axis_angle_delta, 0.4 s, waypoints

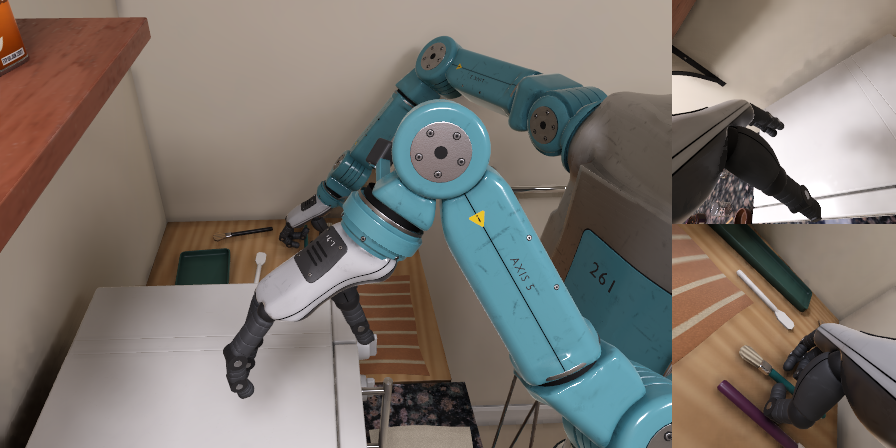R 332 -613 909, 0 0 -100, 93 -36 0, 11, tips 17 28 106, 18 66 108, 6 43 75. L 549 -4 1318, 0 0 -100, -100 0 0, 96, tips 15 12 123, 21 -106 124, 4 -106 125. Base. Camera 652 301 1704, -32 -73 -60, -92 40 0

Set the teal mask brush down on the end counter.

right position: 0.0 0.0 -0.2; gripper: 1.1; thumb: 0.0 -0.1 0.0; index: 0.0 0.0 0.1; middle: 0.0 0.0 0.0
base: 0.0 0.0 0.0
